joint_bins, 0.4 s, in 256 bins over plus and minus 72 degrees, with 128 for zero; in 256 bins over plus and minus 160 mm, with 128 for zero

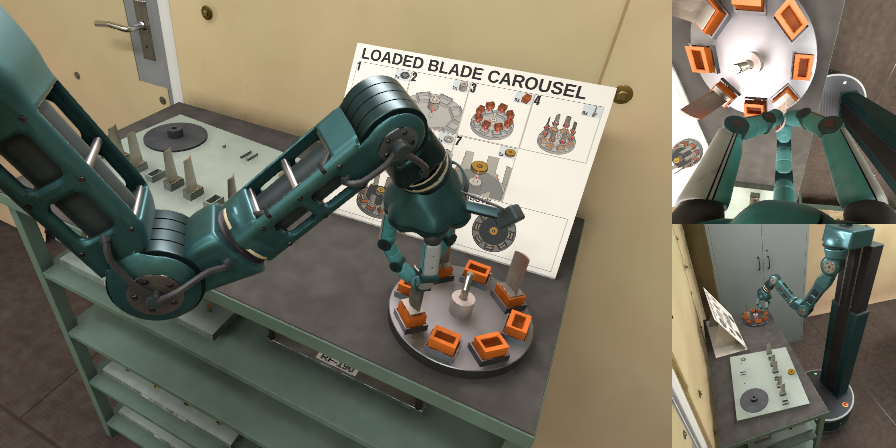R joints 62 18 113 16 -91 161, 313 -371 104, 3 -4 -100, -79 61 -5, 2, tips 0 -10 153, 8 5 151, -7 4 151. Torso joints 723. Base. Camera -165 -396 523, 77 22 -59, 30 -95 4

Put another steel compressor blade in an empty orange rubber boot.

128 128 128 128 129 128 42 128 128 128 128 128 128 128 128 128 128 128 128 128
